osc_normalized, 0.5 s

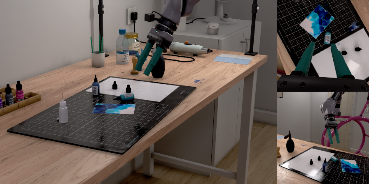R 476 691 873, -11 51 -85, 95 31 7, 42. Camera -915 1070 1249, 92 -24 -30, -25 -97 1

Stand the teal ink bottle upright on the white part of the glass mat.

[0.019, 0.176, -0.045, -0.116, -0.058, -0.042, -0.05]
